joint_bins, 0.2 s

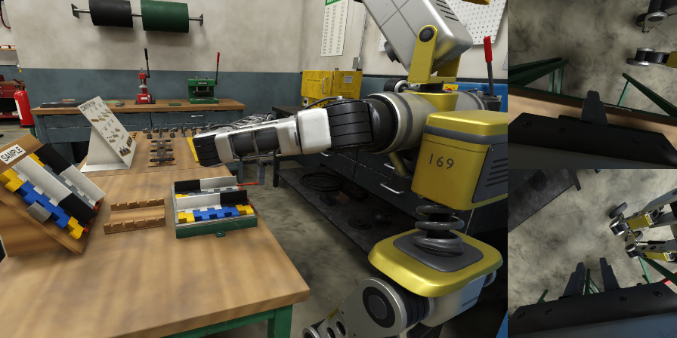R joints 86 64 -72 138 -81 101 9, 291 -215 153, 0 0 -100, -91 41 0, 28. L joints 69 44 -74 102 76 -94 -43, 444 193 42, 0 0 -100, -99 13 0, 0. Torso joints 406. Base. Camera -355 612 412, 85 -41 -34, -43 -90 2

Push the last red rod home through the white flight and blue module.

128 128 128 128 128 128 128 64 128 130 128 127 128 129 125 0 128 128 128 128
